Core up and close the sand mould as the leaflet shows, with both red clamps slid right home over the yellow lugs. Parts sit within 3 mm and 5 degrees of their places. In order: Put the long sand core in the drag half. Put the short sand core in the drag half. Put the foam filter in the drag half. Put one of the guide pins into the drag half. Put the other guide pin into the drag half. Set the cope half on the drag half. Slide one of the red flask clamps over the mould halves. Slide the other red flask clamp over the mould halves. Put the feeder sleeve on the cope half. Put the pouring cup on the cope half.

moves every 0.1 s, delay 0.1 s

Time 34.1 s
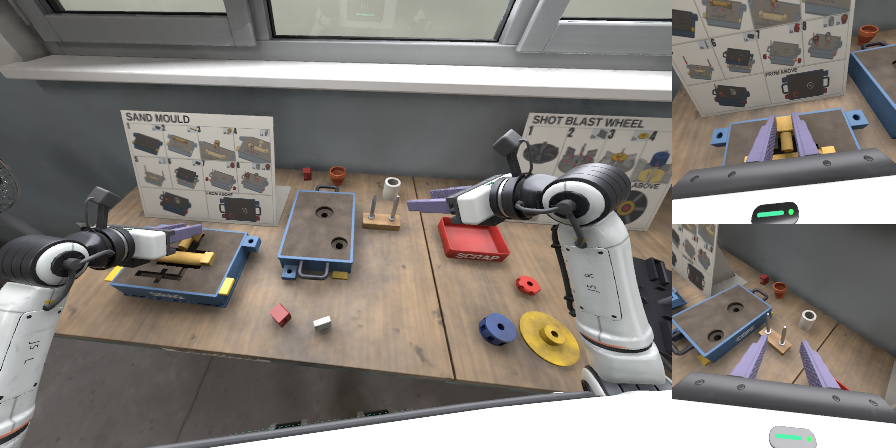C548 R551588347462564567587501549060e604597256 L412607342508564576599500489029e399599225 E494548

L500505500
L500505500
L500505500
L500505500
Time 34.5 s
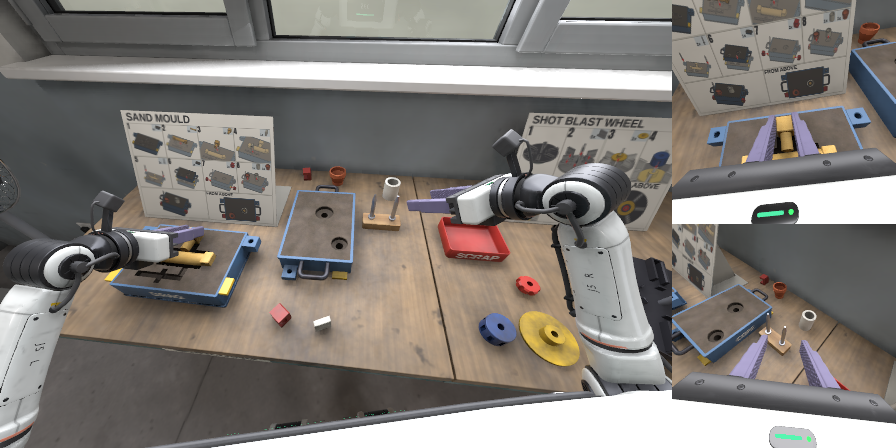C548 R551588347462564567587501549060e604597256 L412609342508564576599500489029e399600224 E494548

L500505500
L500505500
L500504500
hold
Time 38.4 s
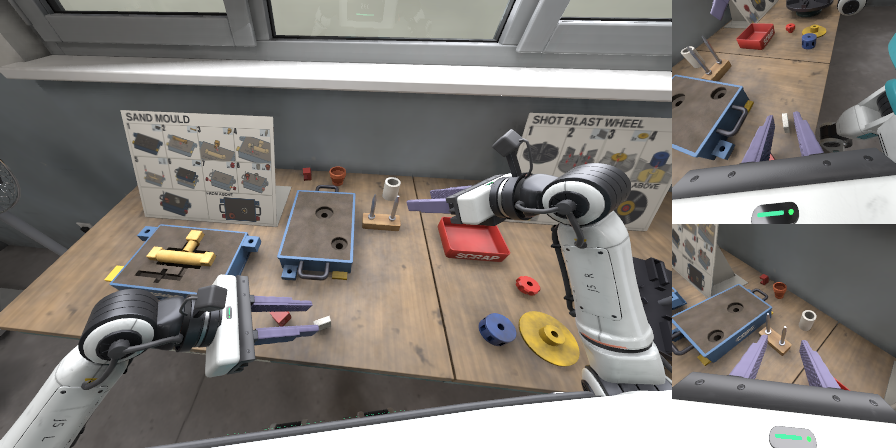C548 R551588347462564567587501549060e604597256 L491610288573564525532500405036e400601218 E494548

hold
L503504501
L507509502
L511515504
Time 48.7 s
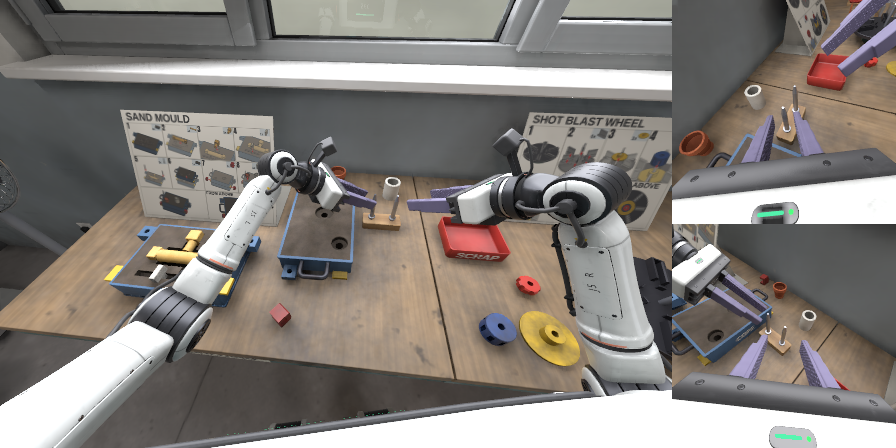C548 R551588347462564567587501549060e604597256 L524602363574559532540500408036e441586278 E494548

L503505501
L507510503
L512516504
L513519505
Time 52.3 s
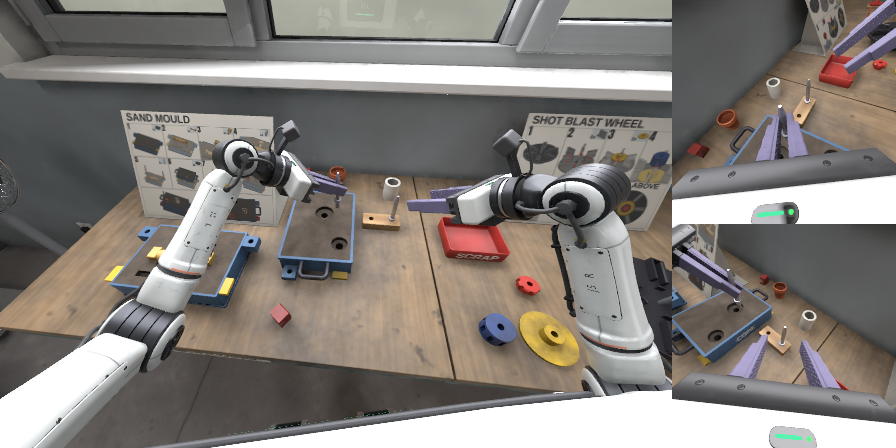C548 R551588347462564566587501549060e604597256 L500592362569558543553500415011e426590272 E494548

L444499494499492500500
L444498494499493500500
L443498495500493500500e473503480
L444499494500492500500e476503479
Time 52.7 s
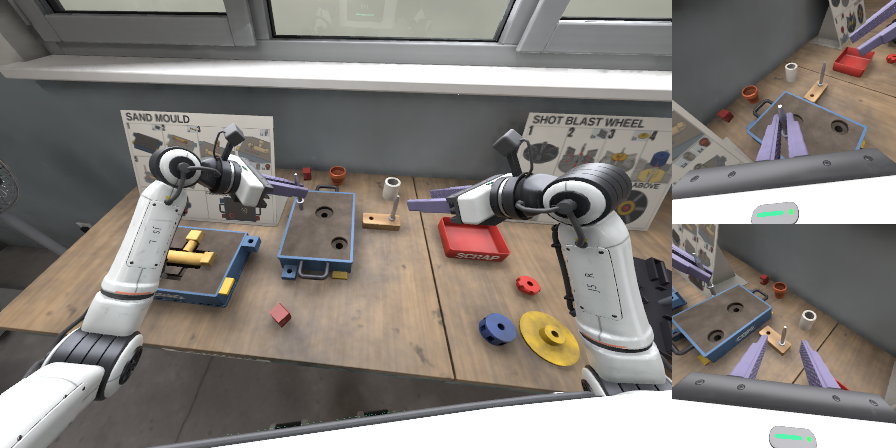C548 R551588347462564567587501549060e604597256 L478591360564559550561500421011e415592265 E494548

L444499493500492500500e476501479
L444498494500492501500e476499480
L444498494500492500500e477497481
L444498494500492500500e479496481
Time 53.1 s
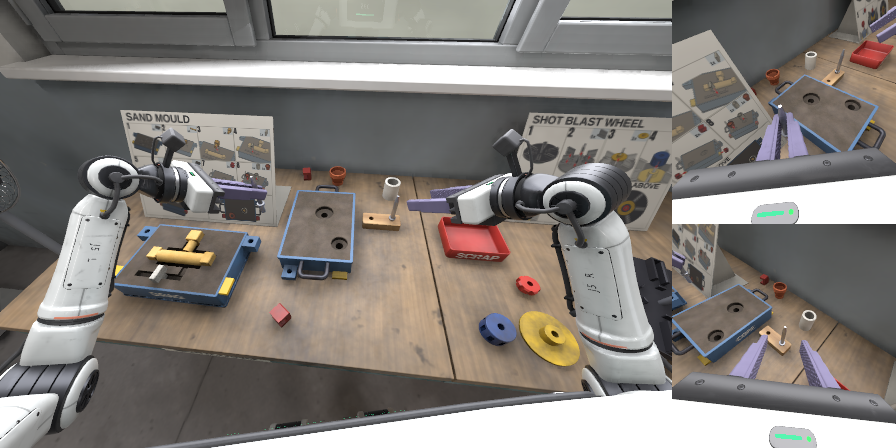C548 R551588347462564566587501549060e604597256 L450591356556559558572500430011e402592254 E494548

L444498494500492500500e480495481
L444499494500492500500e481494482
L444498494500492500500e483494484
L444498494500492501500e485493485
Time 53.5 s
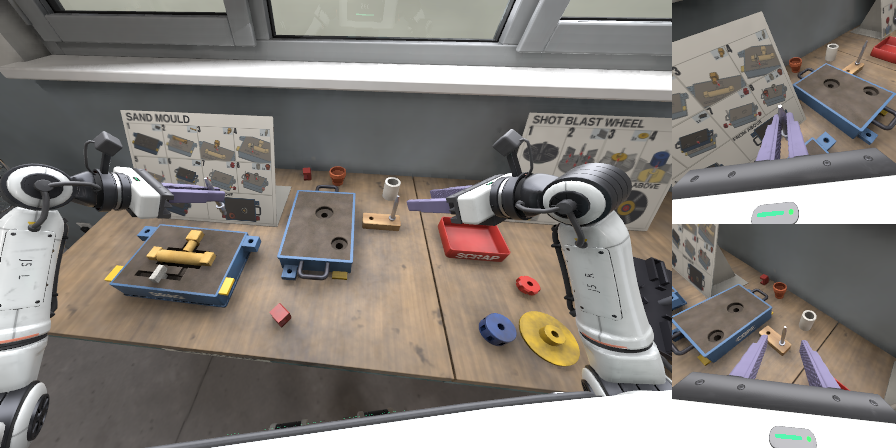C548 R551588347462564567587501549060e604597256 L429590354550558564579500438011e396591247 E494548

L444498494499492501500e486492486
L444498493500492500500e486492488
L443499493500492500500e487492489
L443499494500492500500e488491491
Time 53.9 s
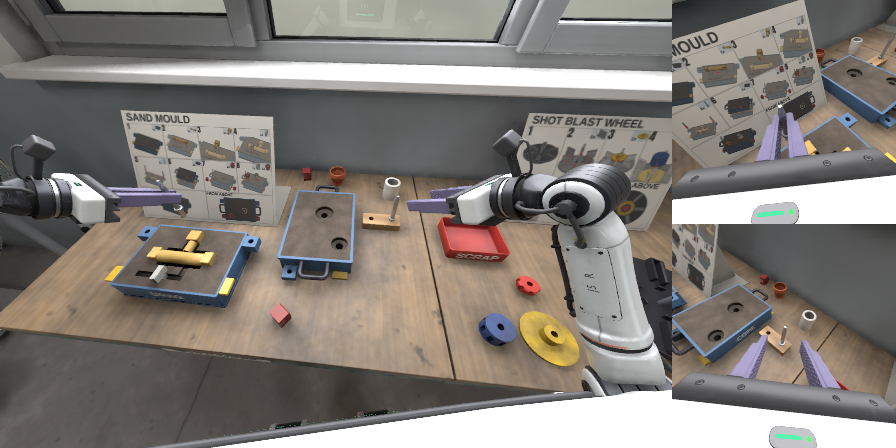C548 R551588347462564567587501549060e604597256 L404589351542559569585500448011e389588241 E494548

L446501494500493501500e490491493
L458512495500494501500
L472523496500495500500
L486521498
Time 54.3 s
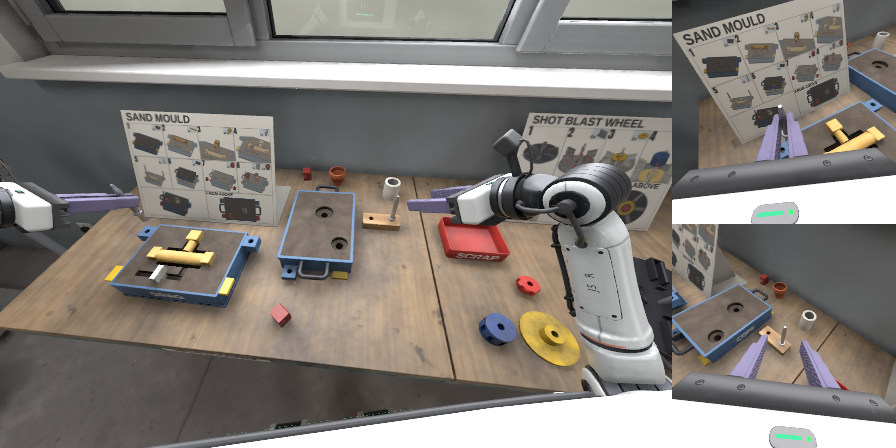C548 R551588347462564567587501549060e604597256 L381591348535559573590500457011e385584237 E494548

L496514500
hold
L501502500
hold
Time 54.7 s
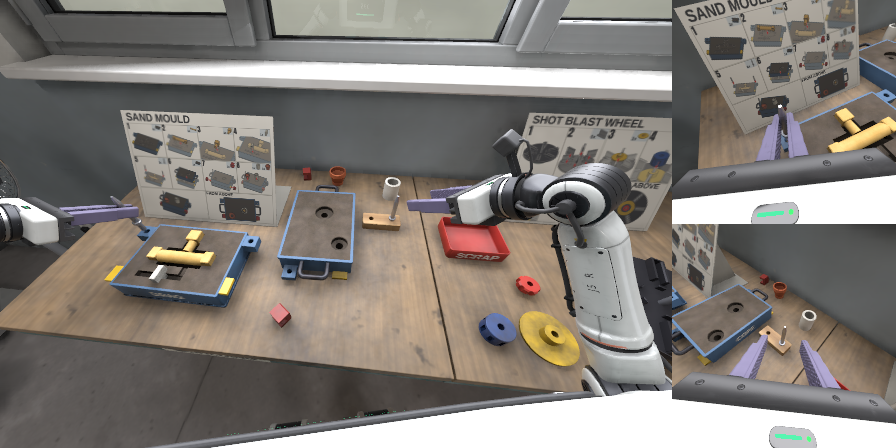C548 R551588347462564567587501549060e604597256 L378597348533558574591500459011e386586235 E494548

hold
hold
L500502500
L500504501
L501506501
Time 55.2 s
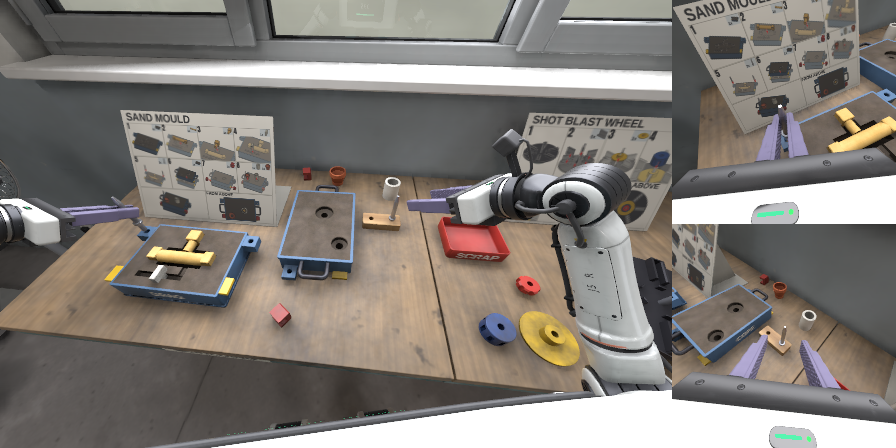C548 R551588347462564567587501549060e604597256 L378598348533559574591500459011e386586235 E494548

L501505500
L500505500
L500505500
L500506500
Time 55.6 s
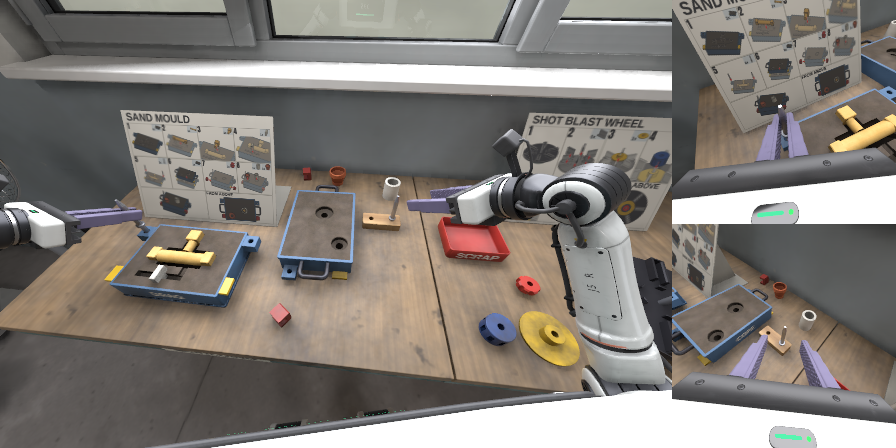C548 R551588347462564567587501549060e604597256 L378600348533558574591500459011e387587235 E494548

L501506500
L501505500
L501505499
L501505499
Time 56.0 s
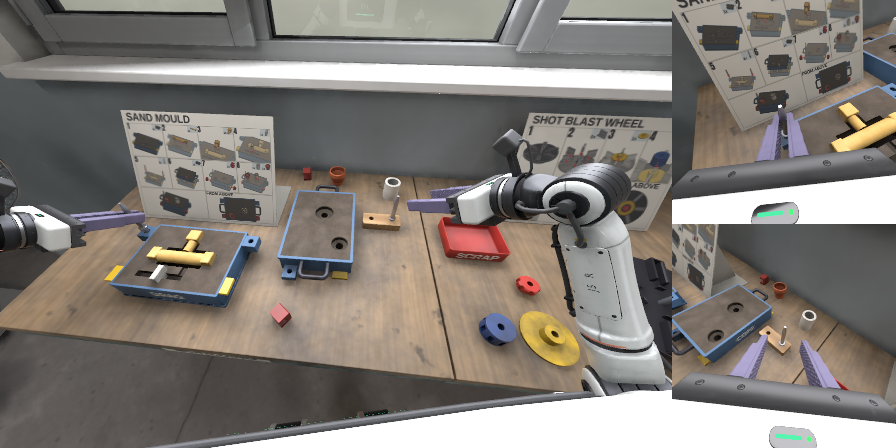C548 R551588347462564567587501549060e604597256 L378603348533559574591500459011e388588235 E494548

L501505500
L500506500
L500506500
L501504499
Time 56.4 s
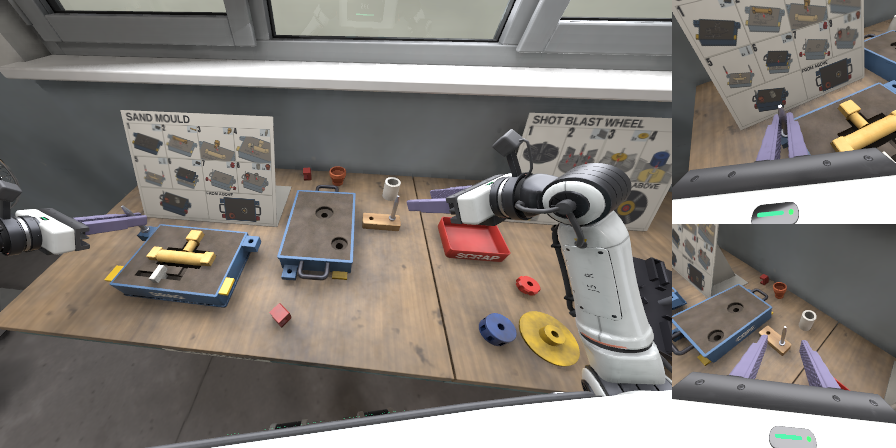C548 R551588347462564567587501549060e604597256 L378606348533558574591500459011e388588234 E494548

L501502499
L501501500499500500500
hold
hold
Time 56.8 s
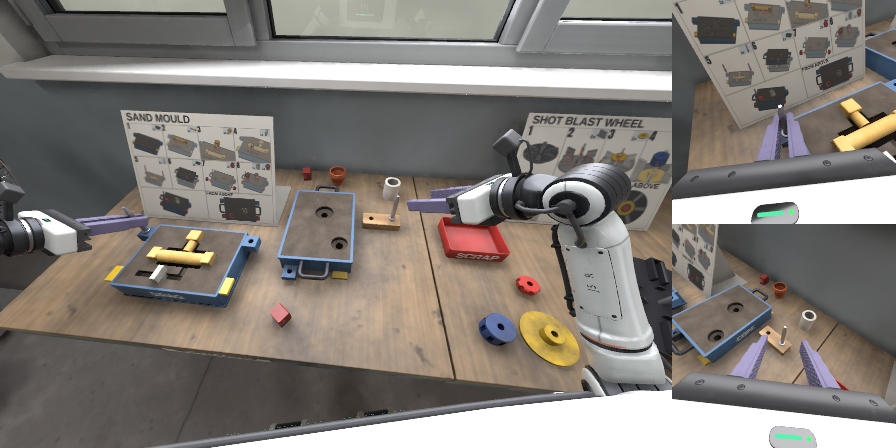C548 R551588347462564567587501549060e604597256 L378606348533559574591500459011e388589234 E494548

L501501499500500500517
hold
hold
hold
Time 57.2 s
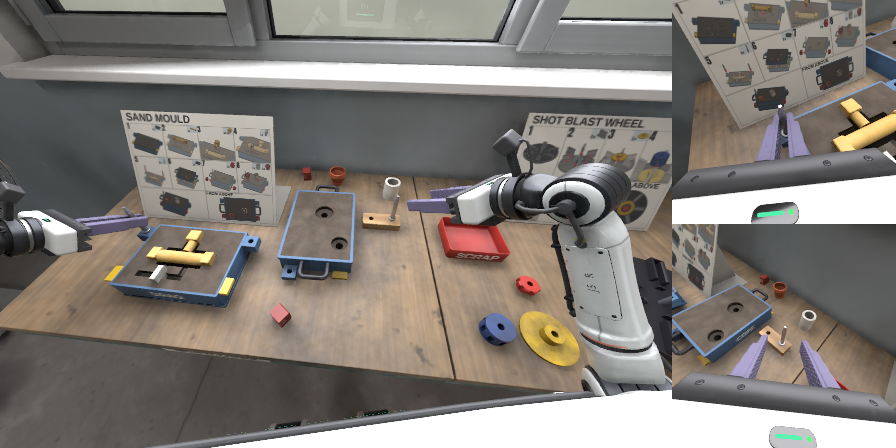C548 R551588347462564567587501549060e604597256 L378606348533559574591501459011e388589234 E494548

hold
hold
R500500502500498500476 L498496499
R498501506500494500500 L497491496
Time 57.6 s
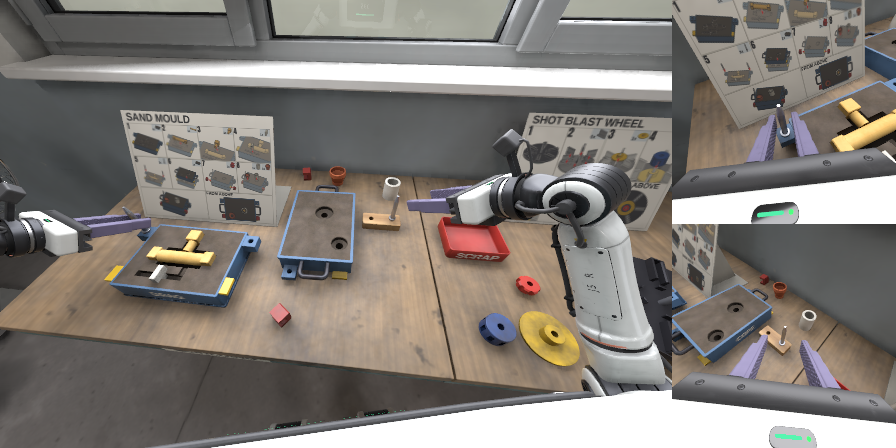C548 R551588347462564566587501549060e604597256 L378606348533559574591500459028e388589234 E494548

R497503510500490500500 L495482491e496497497
R496504514500485500500 L493471486
R495506517500482500500 L494461486500500500532
R494510519500481500500 L497455490
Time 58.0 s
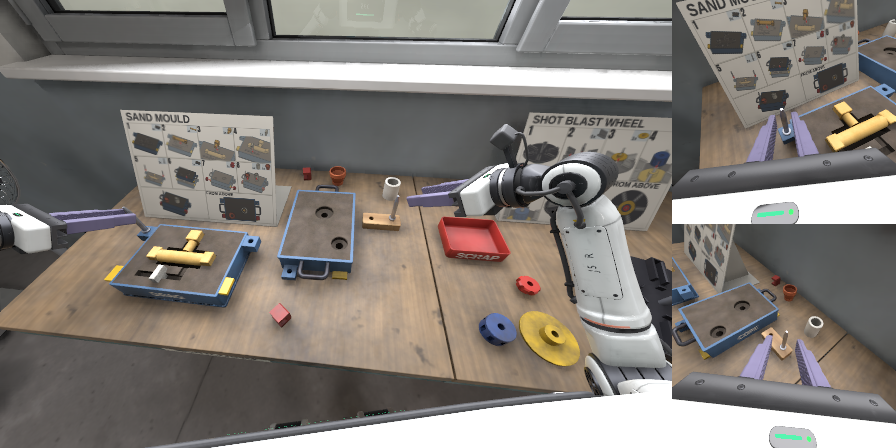C548 R550590353451565558577501564036e605595259 L376596343533559574591500459028e386587232 E494548

R493516518501484500500 L499451495e487481507
R492523515501488500500 L501447498e487478513
R493524510500493500500 L504445499e487475514
R495518505 L506446499e487474514
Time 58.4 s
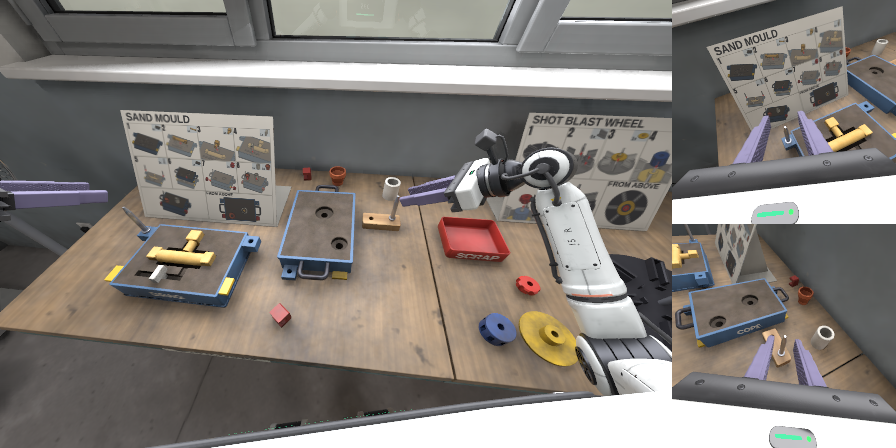C548 R546599360438565545560501580036e604592266 L376571341533559574591500459060e379576236 E494548

R498510502 L513448498500500500500e489475512
L524453495499499500500e493480511
L534462493499498500500
R500500500 L544474492499498500500
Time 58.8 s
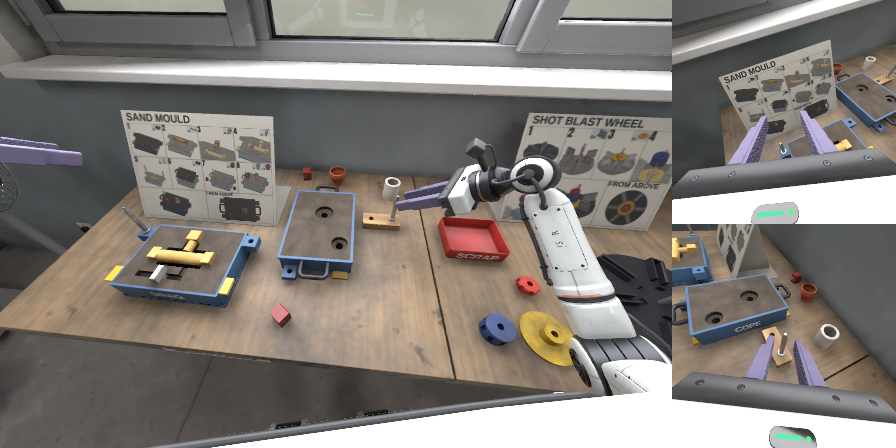C548 R545602361439565545560501580036e603593266 L384553340531560573592500461060e375568240 E494548

L549485491498498500500
L552496490498498500500e503502507
L552506490499498500500e506508507
L550517491499498500500e508513504
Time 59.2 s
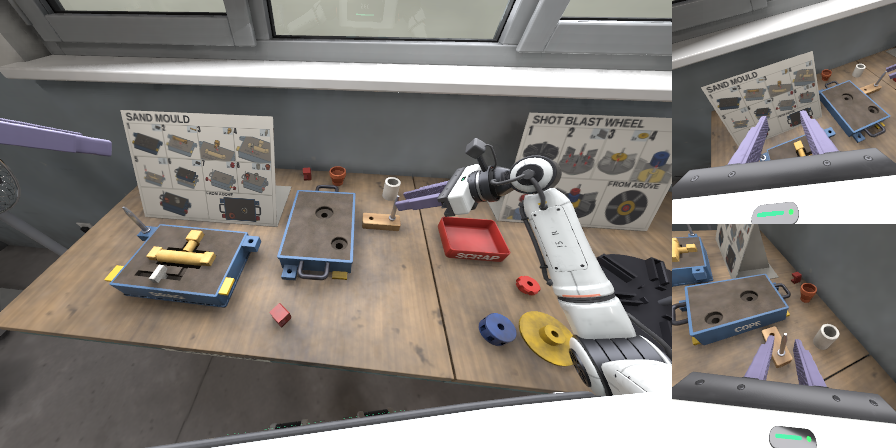C548 R545602361439565545560501580036e603593266 L405548335528562573594500465060e375566243 E494548

L544529492498498500500
L535539494
L525545495499500500500
L515547497
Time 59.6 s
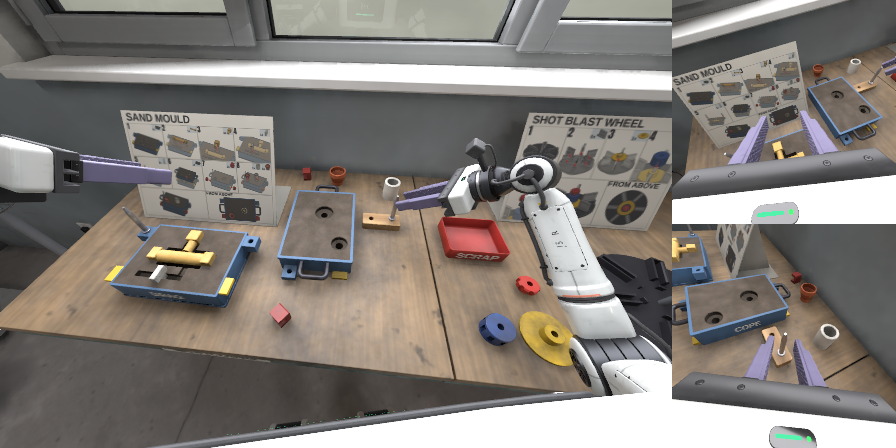C548 R545602361439565545560501580036e603593266 L424564332525564573595500468060e380576239 E494548

L509542498
L504534499500500500500e510519481
L501526499
L501517500
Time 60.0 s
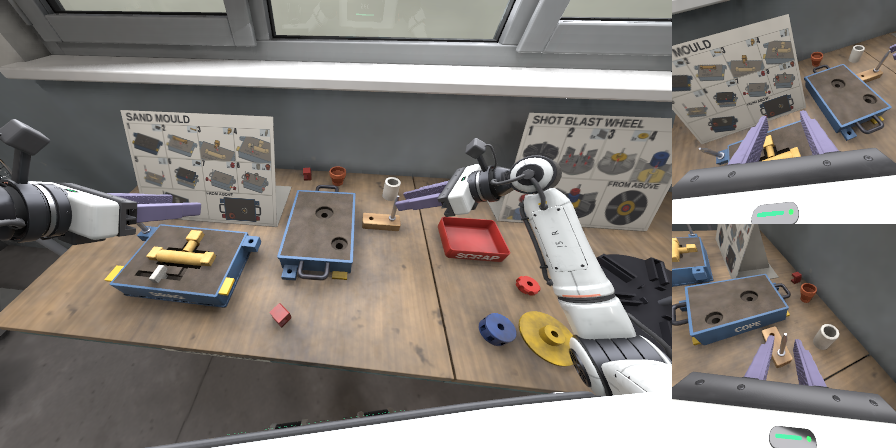C548 R545602361439565545560501580036e603593266 L426579332525564573595500468060e383583232 E494548

L500509500
hold
hold
hold
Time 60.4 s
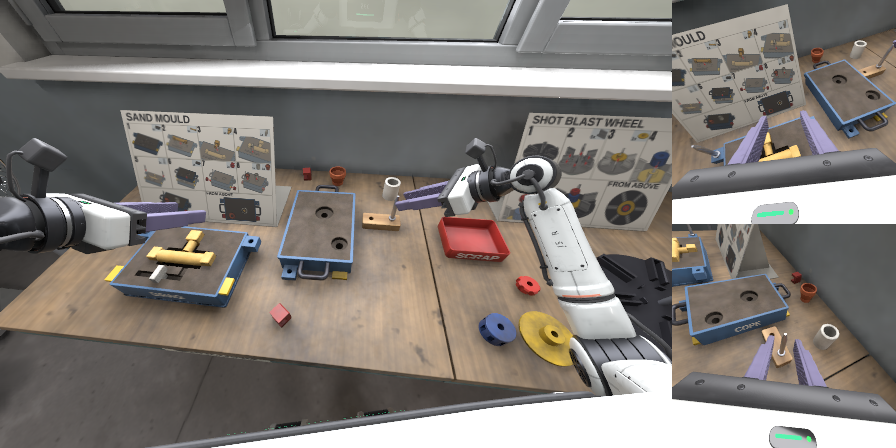C548 R545602361439565545560501580036e603593266 L426582332525564573595500468060e384586229 E494548

hold
R496508503
R493517506
R491522507501499500500
R491521507e489508500
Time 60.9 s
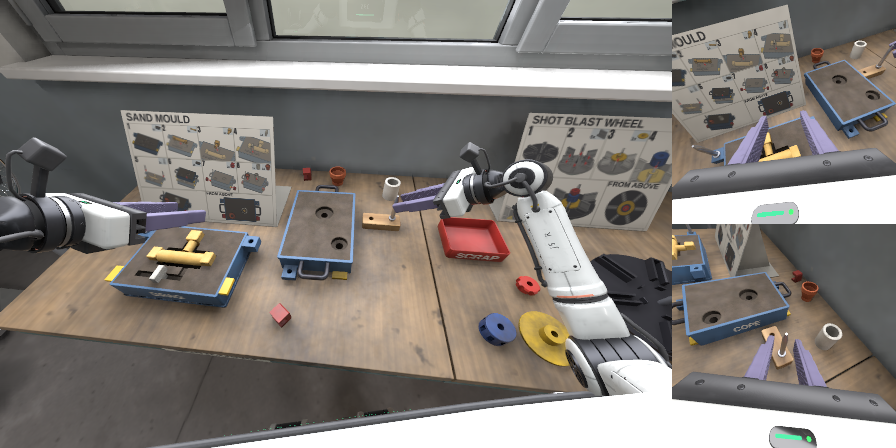C548 R544605362439565545560501580036e602594266 L426582332525564573595500468060e384586229 E494548

R493516506
R496509504500501500500
R498503502
hold
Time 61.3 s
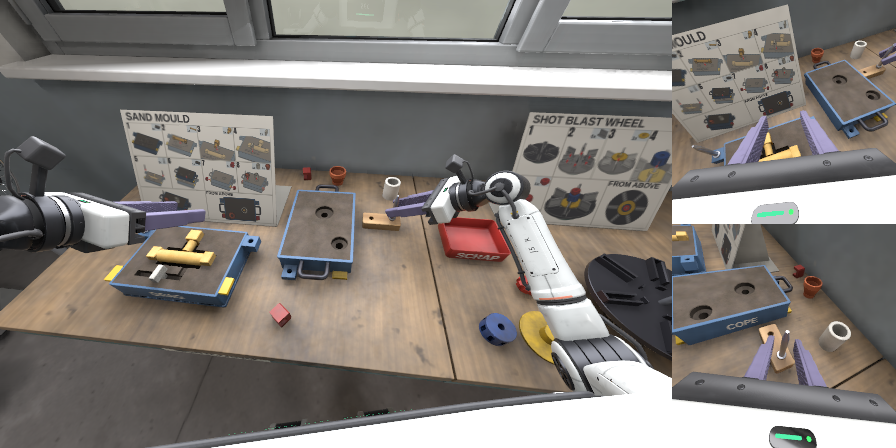C548 R541612364438564545559500581036e598596265 L426582332525564573595500468060e384585229 E494548

hold
R500500500500500500471
hold
hold
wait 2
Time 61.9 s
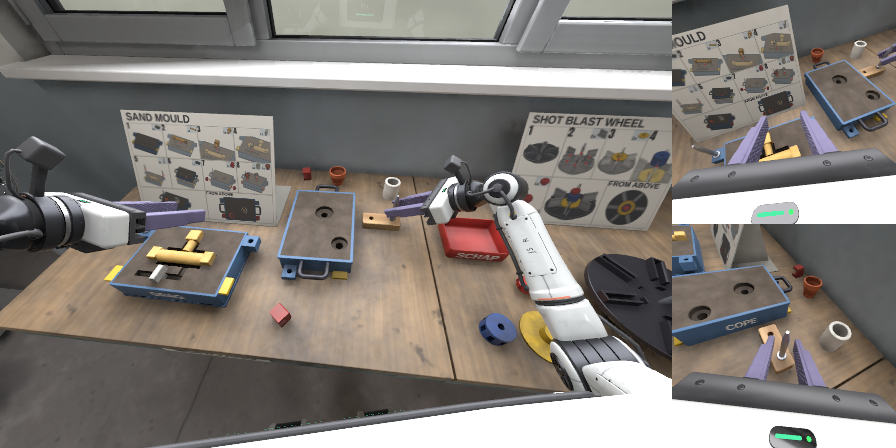C548 R540612365438564546560500580026e598596266 L426582332525564573595500468060e384585229 E494548

hold
hold
R500500500500500500495
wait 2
R500488500
R500475499
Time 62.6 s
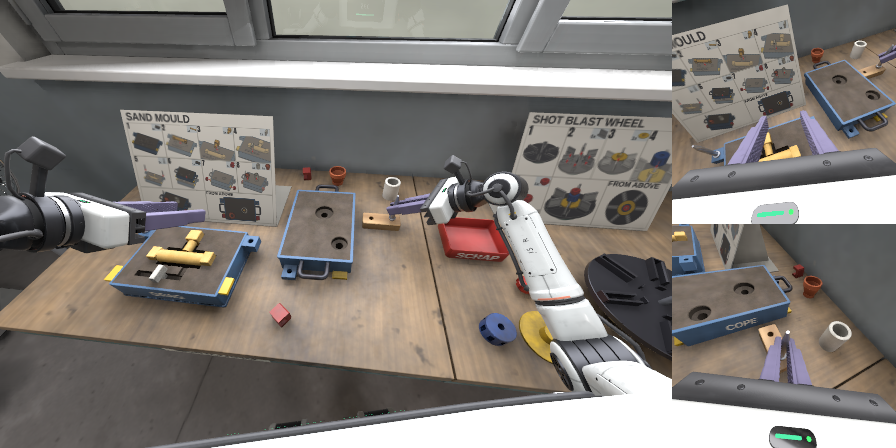C548 R540612364438564545560500580011e598596266 L426582332525564573595500468060e384585229 E494548

R497463499500499500500
R492459498500498500500
R480463495500497500500e493491519
R466470491500495500500
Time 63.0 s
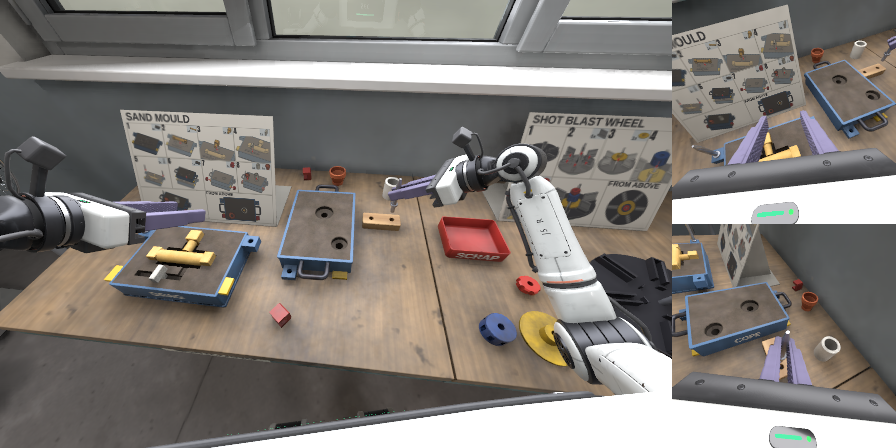C548 R536595363437564544557500582011e598591273 L426582332525564573595500468060e384585229 E494548

R455477488500493500500
R450482486500492501500
R448485486500492501500e475498518
R447486486500491500500e472497518
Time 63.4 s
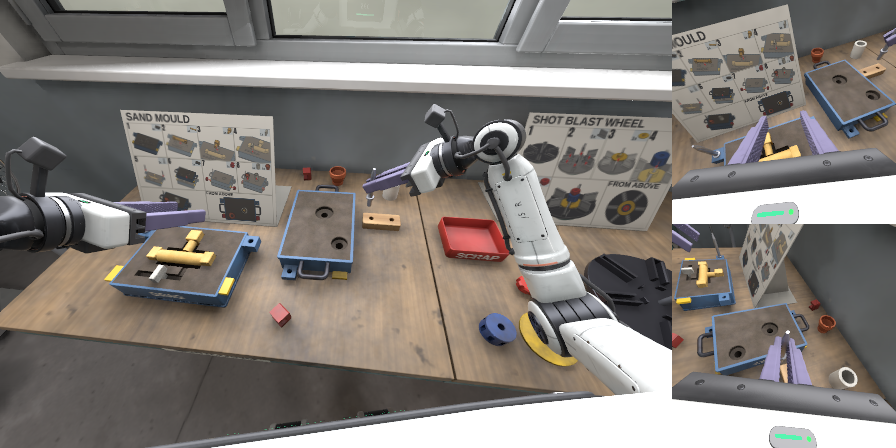C548 R518587358433564538549500587011e592590280 L426582332525564573595500468060e384585229 E494548

R447488485500491500500e471496517
R447491485500492501500e471496514
R446494485500492501500e470497512
R446497485500491500500e469496511
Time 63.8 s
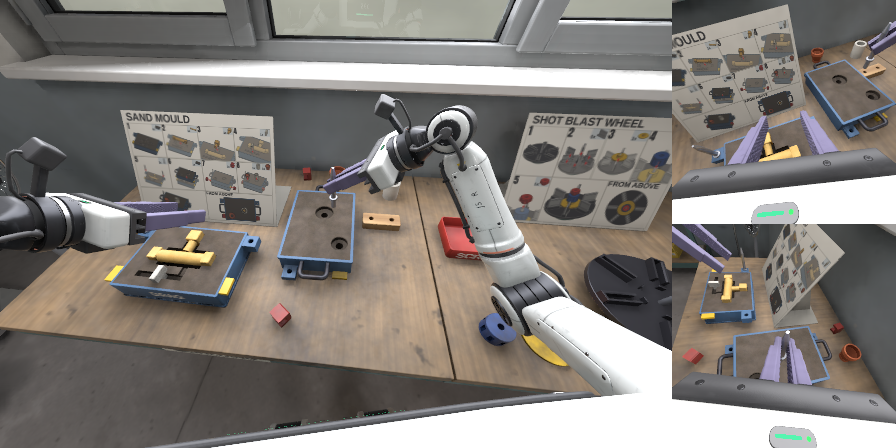C548 R494582352429564529538500593011e580588287 L426582332525564573595500468060e384586229 E494548

R446501485500491500500e468497508
R446504485500492501500e468498505
R447507485501492501500e469498503
R448510485501492500500e469497502
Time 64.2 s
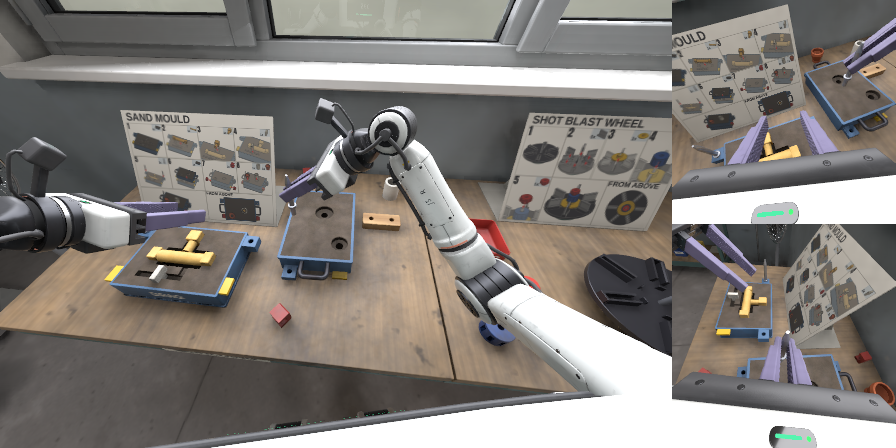C548 R470583345426564519525501597011e565586291 L426582332525564573595500468060e384586229 E494548

R448511486500492500500e468496501
R450513486500492501500
R462522489500494501500
R477528494500496500500
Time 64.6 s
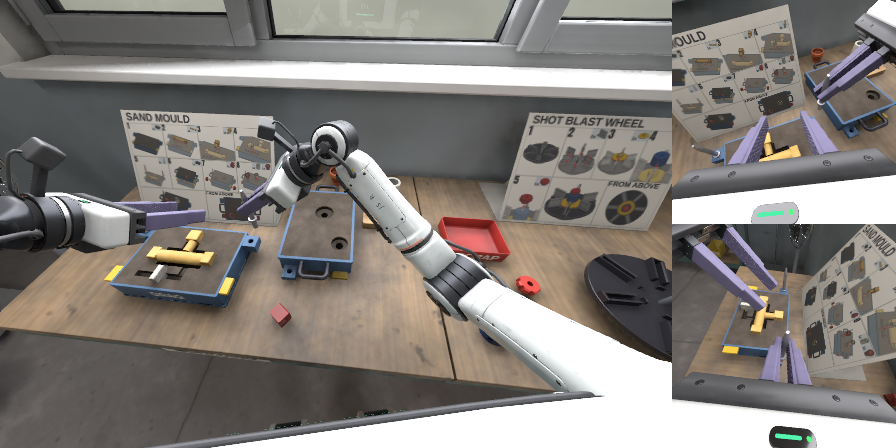C548 R448589338424564510513500599011e551584292 L426582332525564573595500468060e384586229 E494548

R490524497
R497514499
R501507500
hold
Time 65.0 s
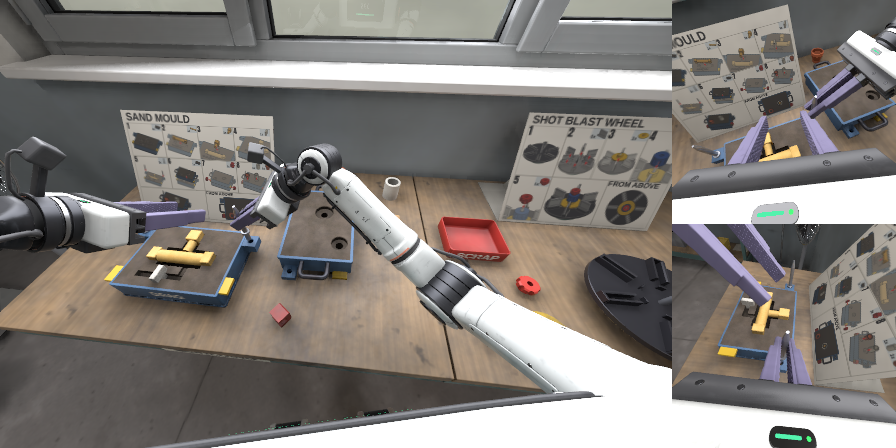C548 R444598337424564508511500599011e548586290 L426582332525564573595500468060e384586229 E494548

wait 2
R500500500
R500502500
R500504500501500501500
R500505500
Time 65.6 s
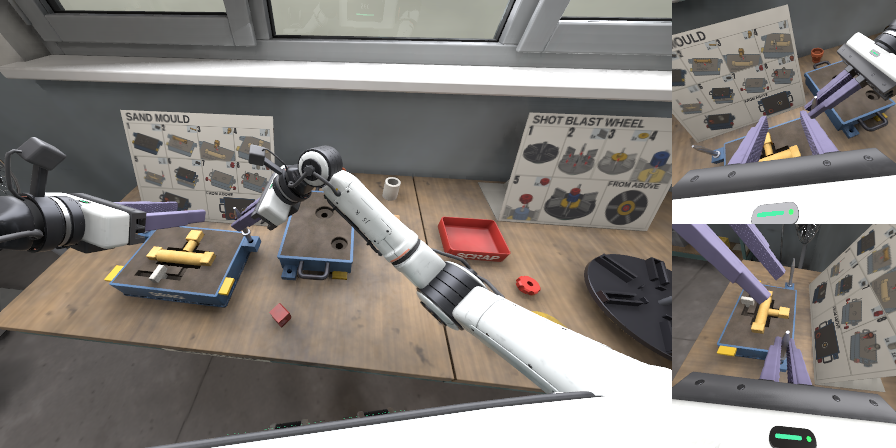C548 R444599337424564508511500599011e549587289 L426582332525564573595500468060e384586229 E494548

R501506499500500500500
R501506500
R500505500
R500505500
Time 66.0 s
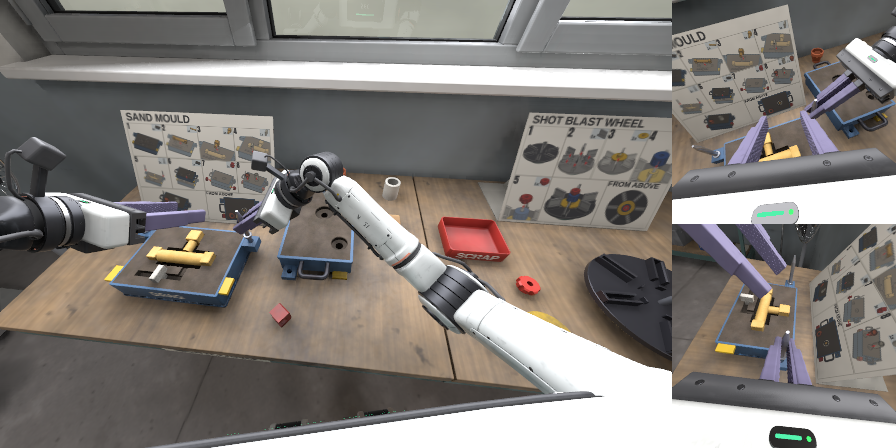C548 R444601337424564508511500599011e549588288 L426582332525564573595500468060e384586229 E494548

R500505500
R500505500
R500505500
R500505500
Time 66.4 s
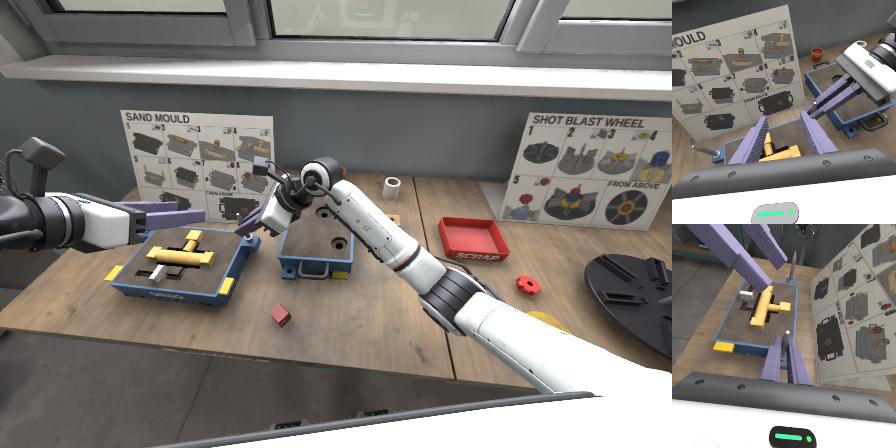C548 R444604337424564508511500599011e550588288 L426582332525564573595500468060e384586229 E494548

R500505500
R500505500
R500504500
R500502500
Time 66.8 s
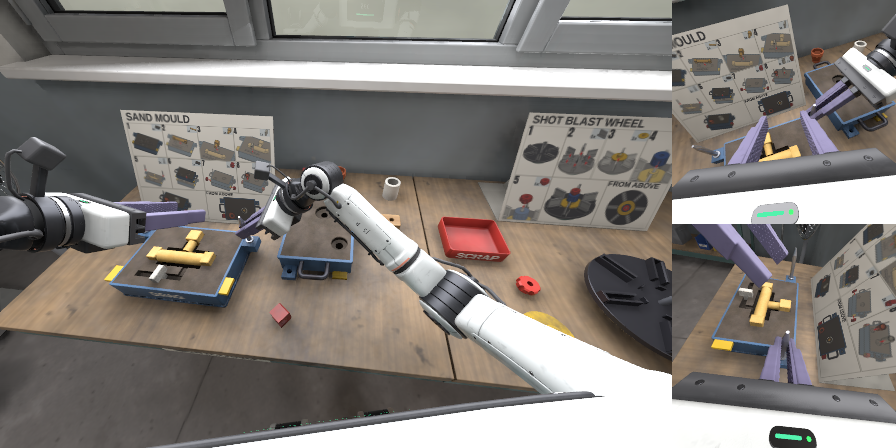C548 R444606337424564508511500599011e550589287 L426582332525564573595500468060e384586229 E494548

hold
hold
R500500500500500500517
hold
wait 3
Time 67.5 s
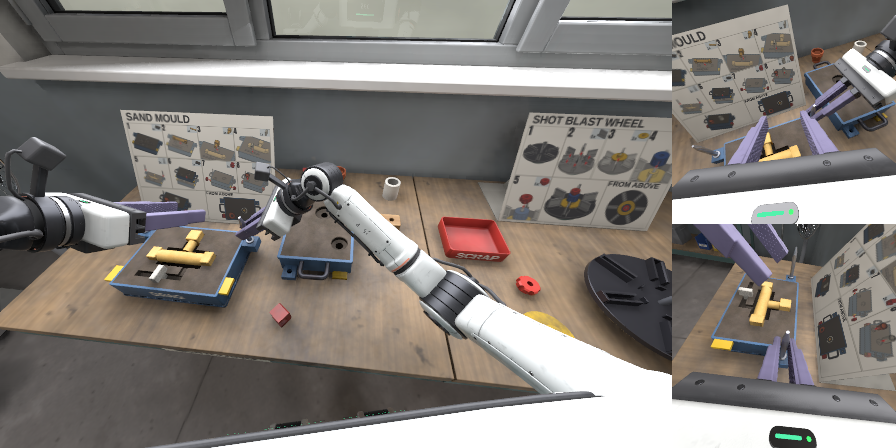C548 R444606337424564508511500599026e550589287 L426582332525564573595500468060e384586229 E494548

hold
R502497500e499501498
R506490499
R513480499
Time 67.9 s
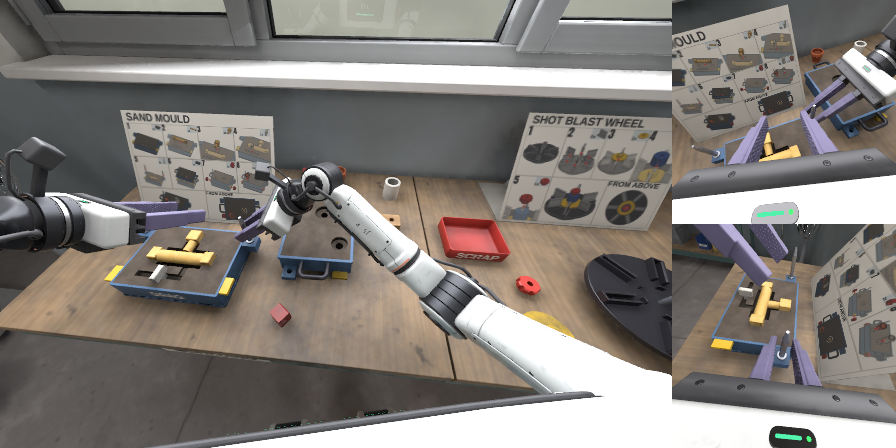C548 R444606337424564508511500599028e550590287 L426582332525564573595500468060e384586229 E494548

R522472500
R531471504499501499503
R539476509499503498500e520494508
R545481513499504497500e523495507
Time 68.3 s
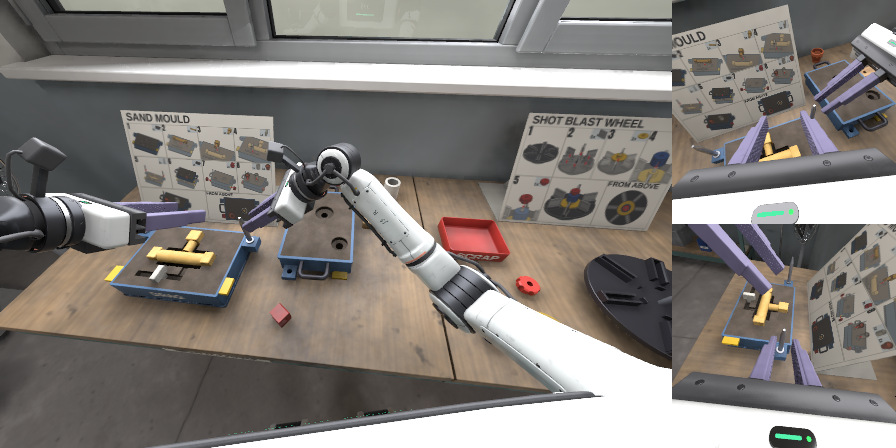C548 R454595338424564509512500599028e555588289 L426582332525564573595500468060e384586229 E494548

R549484515499504497500e525494507
R551485517499504496500e527492506
R551485517498505496500e526490506
R551485517498505497500e526489505
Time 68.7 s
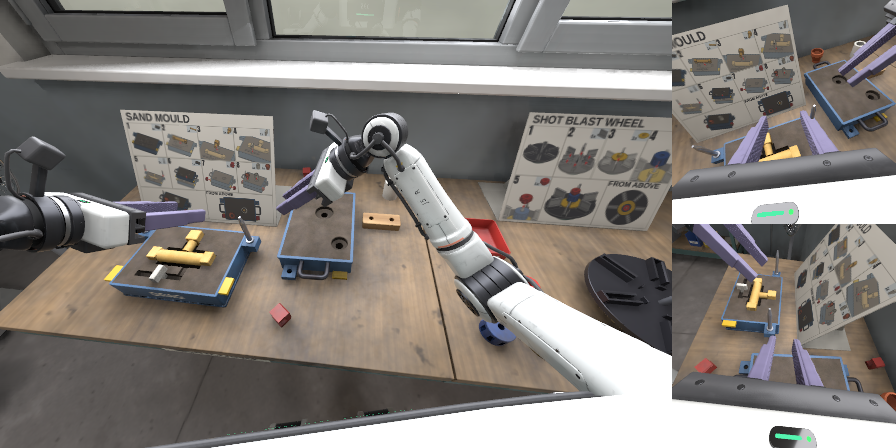C548 R475587344428568513518500598031e566585292 L426582332525564573595500468060e384585229 E494548

R551486517499505497500e526488505
R551486516499505496500e524487505
R549486516499504496500e522487504
R543487514499504497500
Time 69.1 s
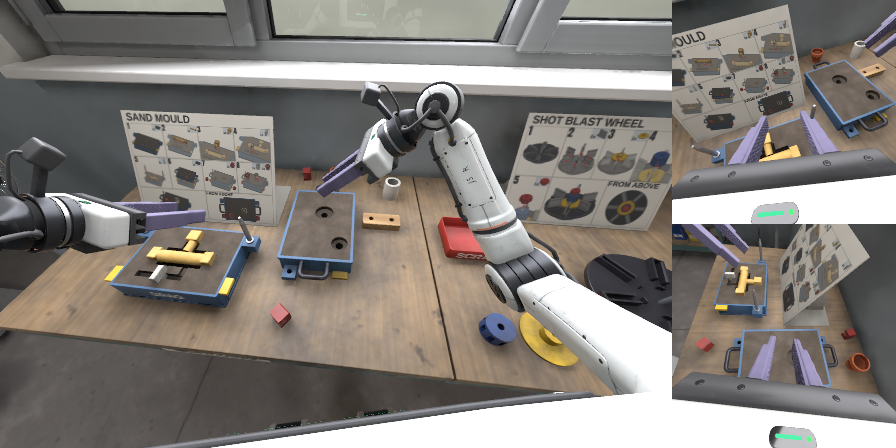C548 R500580352433572518527501596031e580579294 L426582332525564573595500468060e384586229 E494548

R536490512499503497500
R526493509499503498500
R516495505
R509498502
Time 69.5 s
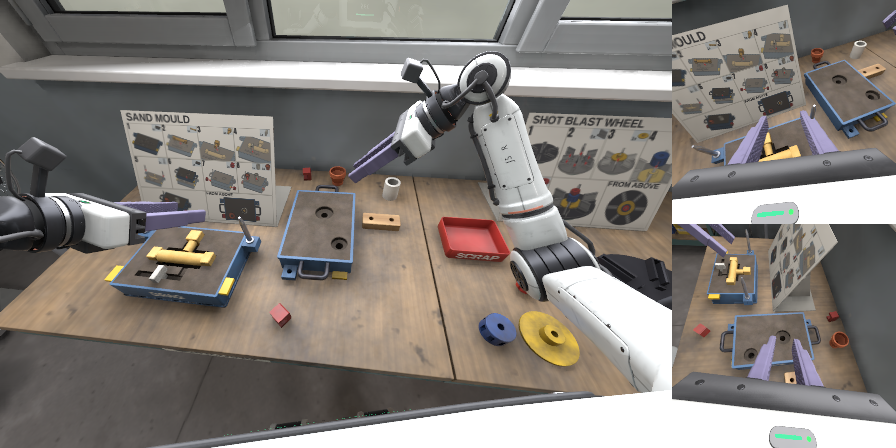C548 R513576357436574520531502595031e585576295 L426582332525564573595500468060e384586229 E494548

hold
R501500501
hold
hold
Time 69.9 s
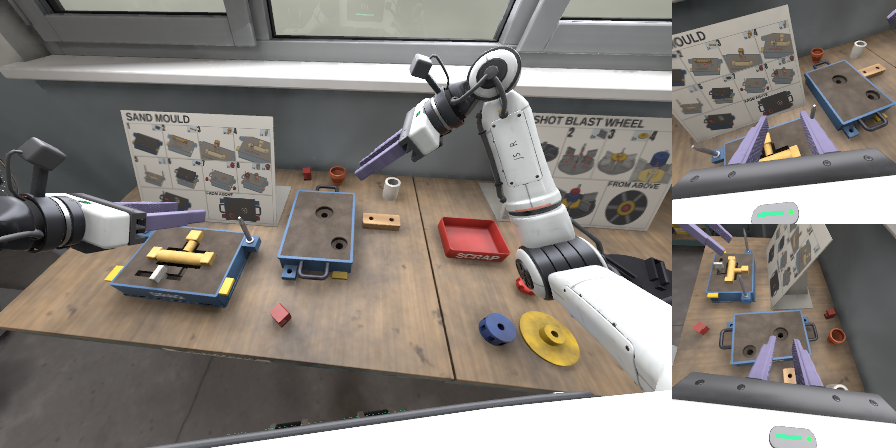C548 R516575358436574520531502595031e587575295 L426582332525564573595500468060e384586229 E494548

B500500504
B500500514
B500500529
R498500500 L499500499 B500500544
B500500556
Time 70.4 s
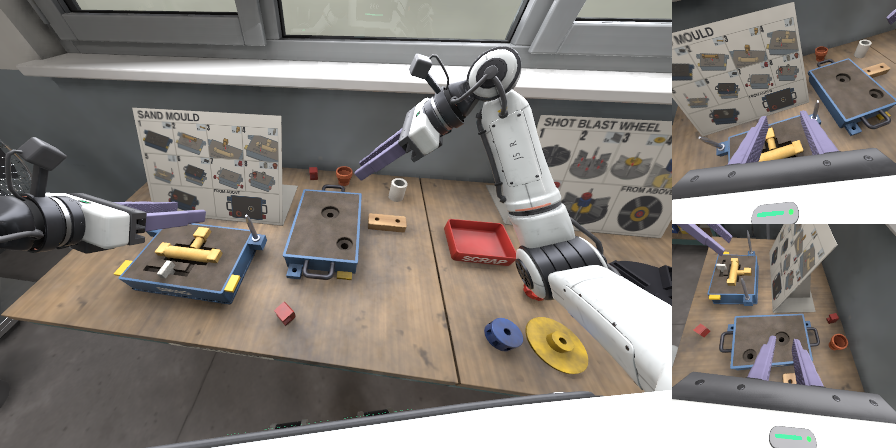C548 R515576358436574520531502595031e586575295 L426582332525564573595500468060e384586229 E494548

B500500565
R499500500 L499500500 B500500569
B500500569
B500500566
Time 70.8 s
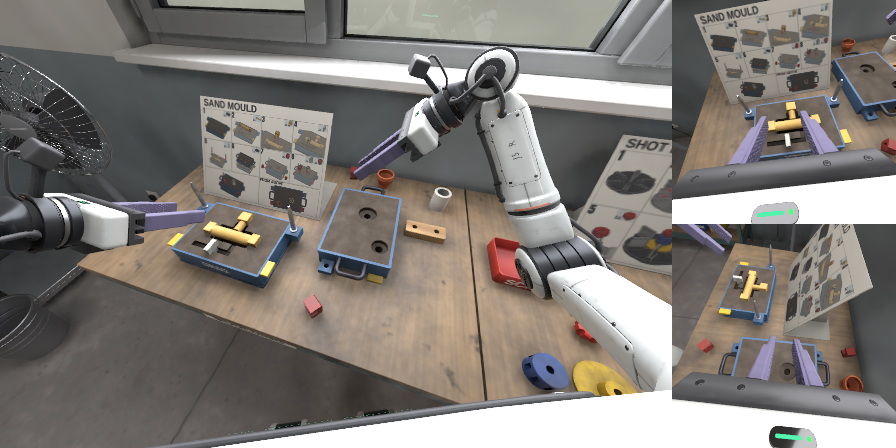C548 R515576358436574520531502595031e586575295 L426582331525564573595500468060e384586229 E494548

B500500559
B500500549
R501500500 L501500500 B500500536
B500500521
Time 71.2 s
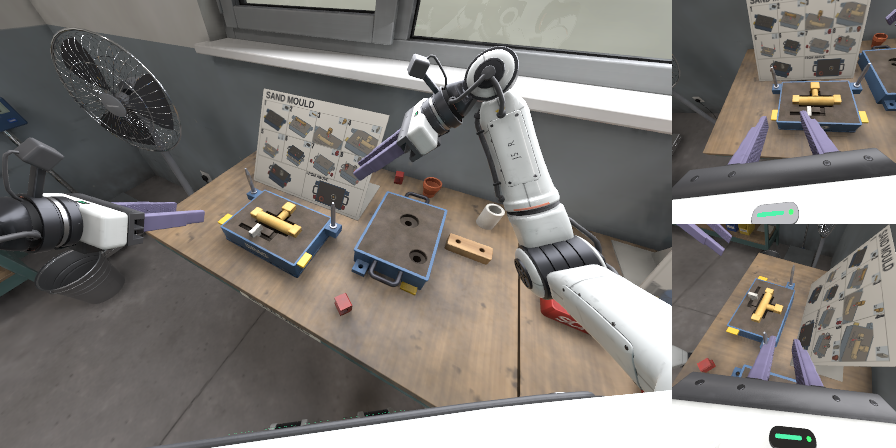C548 R515576358436575520531502595031e586575295 L426582331525564573595500468060e384586229 E494548

R502500500 L502500501
hold
hold
hold
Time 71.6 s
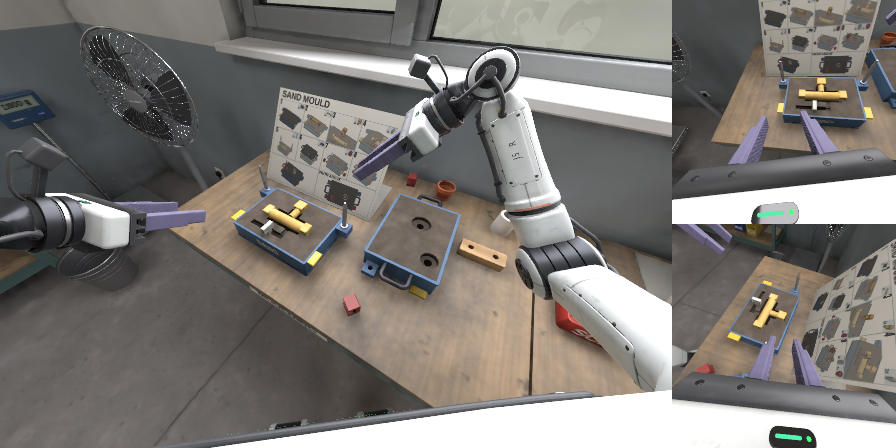C548 R515576358436574520531502595031e586575295 L426582332525564573595500467060e384586229 E494548

hold
R510504503500501499500 L506489499501502501471
R521509507500502499500 L513477497502505503500
R535514512499503498500 L523467494503508506500
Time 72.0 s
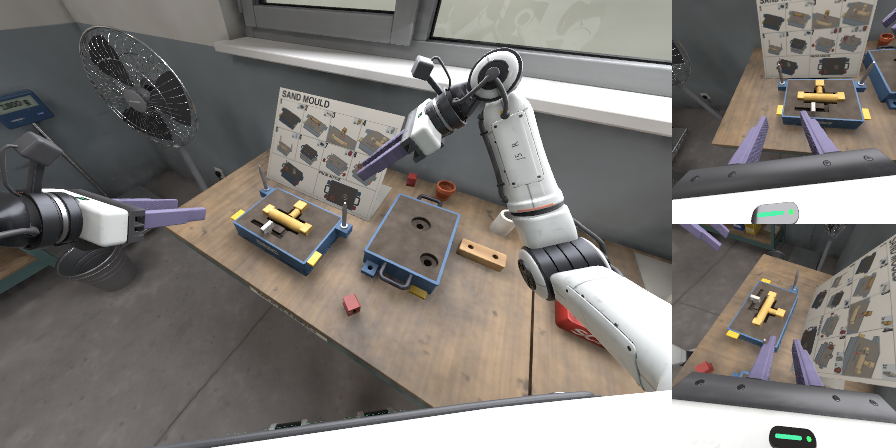C548 R518577359437575521532501595031e587575295 L428579331526564573594501466060e384585231 E494548

R545518515499504497500 L532462493504511509500
R550519516499505497500e519499491 L538466491505514510500
R550520516499505497500e516499492 L540474490505515510500
R550520516499505496500e516497493 L541482490506516510500
